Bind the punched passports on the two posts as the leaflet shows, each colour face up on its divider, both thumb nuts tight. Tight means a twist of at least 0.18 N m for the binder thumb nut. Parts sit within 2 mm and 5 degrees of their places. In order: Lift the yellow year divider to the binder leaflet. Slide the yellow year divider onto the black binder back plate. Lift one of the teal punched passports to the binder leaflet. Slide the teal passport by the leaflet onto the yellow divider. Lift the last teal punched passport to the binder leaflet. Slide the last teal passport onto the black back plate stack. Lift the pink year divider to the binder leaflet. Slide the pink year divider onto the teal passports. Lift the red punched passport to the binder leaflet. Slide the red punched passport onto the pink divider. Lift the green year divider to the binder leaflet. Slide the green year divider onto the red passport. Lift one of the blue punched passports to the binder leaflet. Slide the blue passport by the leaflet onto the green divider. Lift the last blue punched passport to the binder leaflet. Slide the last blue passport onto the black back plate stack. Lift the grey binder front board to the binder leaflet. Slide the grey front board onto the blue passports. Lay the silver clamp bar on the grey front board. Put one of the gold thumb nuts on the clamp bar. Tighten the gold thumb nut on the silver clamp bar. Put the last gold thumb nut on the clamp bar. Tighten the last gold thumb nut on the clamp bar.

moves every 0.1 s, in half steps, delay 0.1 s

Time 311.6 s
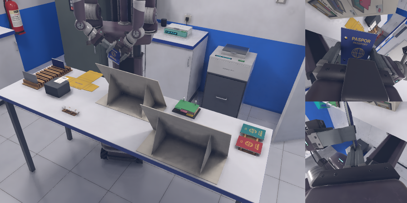C534 R440653630574567509432572514005e399547639 L444662619432572514426435483087e488553627

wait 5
R501500503500500500519
hold
hold
hold
R496494500
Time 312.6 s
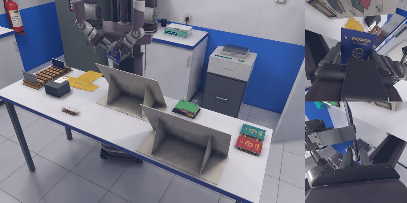C534 R440654630574567509432572514024e399547639 L444662619432572514426435483087e488553627

R487486499
R471480501500498500500
R453476504497494503500
R430478512492488508500 L507500499
R413488520489480511500 L519504495502496496500
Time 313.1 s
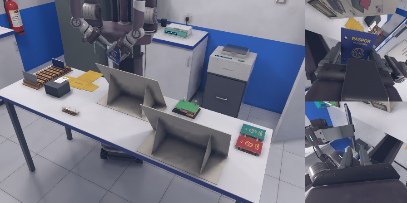C534 R432649630572568509431572511024e395544643 L444662619432572514426434483087e488553627

R402498526487474514500 L540510488502492494500
R397504528484472517500 L564516481502488490500
R394508529483470519500 L583522474504486486500
R394508531483468521500 L594526472504484484500
R394508531483468521500 L599526470503482482500
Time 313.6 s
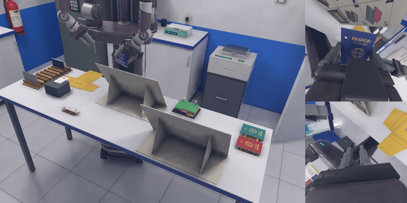C534 R406649636561578514423562485024e386541650 L459666614436577510424440474087e495554624

R392508530485468520500 L602528469503482482500
R392508530485468520500 L604528470503482482500
R392508530485470520500 L604528470503482482500
R398512537485470520500 L604526470503482482500
R404520547485472520500 L602526469505482483500
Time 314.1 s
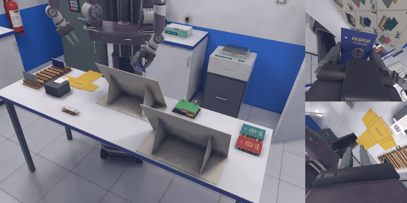C534 R377651644544589514423545456024e379540656 L486673606447584503422452460087e511557620

R412530559486474518500 L602526469505482483500
R416538566489476517500 L604526470503482482500
R420542571489478515500 L603528467504482480500
R420544571489478515500 L598528463504480480500
R420544571489478515500 L595530455504478480500
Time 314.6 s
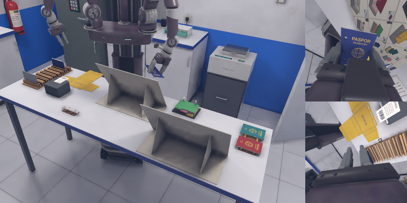C534 R355661659529595509429528435024e369543663 L513680598459591499424466445087e525561618

R420544572489478515500 L593532448505478478500
R420544572489478515500 L593534444505476478500
R420544572489478515500 L590534440505476478500
R421544573489478515500 L590534440503476477500
R423544574489478515500 L590536440504476476500
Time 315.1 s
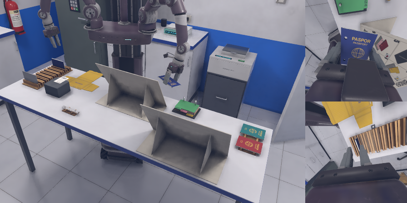C534 R334672677518598502441512420024e355552675 L537689585476597498432482429087e533569612

R428546567492480514500 L590536440503476477500
R437554558493482512500 L588534441503476477500
R454562542494488510500 L581534447504478480500
R474570526497494507500 L569536455503480482500
R486562512500496504500 L551540467502486486500
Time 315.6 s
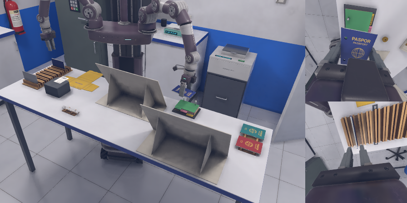C534 R318687691509600496452500412024e344565688 L559698571494600500447496416087e539583605

R496546505 L530540480500492489500
R499526502 L513534490
R502512501 L504524495
L503512499
hold
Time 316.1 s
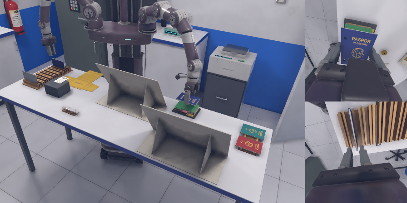C534 R317695692508600496454500411024e339574689 L564707567500600500451500413087e541594602

R499498502
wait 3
L500500500
L500504500
L499506502
L501508503
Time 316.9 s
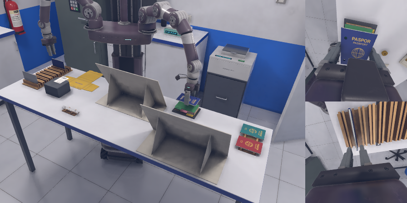C534 R317695692508600496454500411024e339574689 L564708567500600500451500413087e541595602

L501510503
L500510500
L500510500
L500510500
L500510500
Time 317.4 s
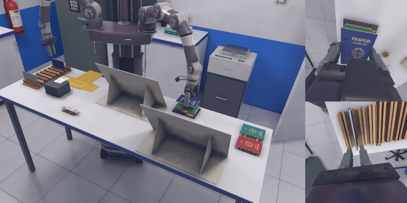C534 R317695692508600496454500411024e339574689 L564711567500600500451500413087e541598602

L499512502
L499510502
L502506501
L502504501
hold
